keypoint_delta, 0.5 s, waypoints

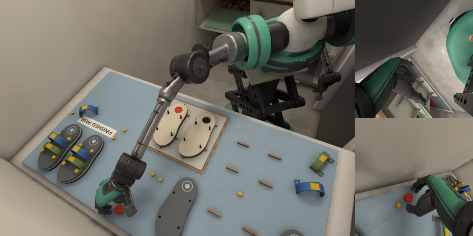R -267 709 166, 3 100 -8, -97 1 -23, 42, tips 15 18 124, 24 75 125, 6 75 125, -10 41 66, -21 39 59. L 663 993 872, -37 61 70, -82 -57 7, 96, tips 15 12 123, 21 -106 124, 4 -106 125, -13 -107 122, -28 -104 102. Base. Camera 1596, -8 81 58, 99 10 0

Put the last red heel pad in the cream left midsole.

R498521497505500501496500499t500500500m500499499r500500500l500500500 L500500500 B500500500
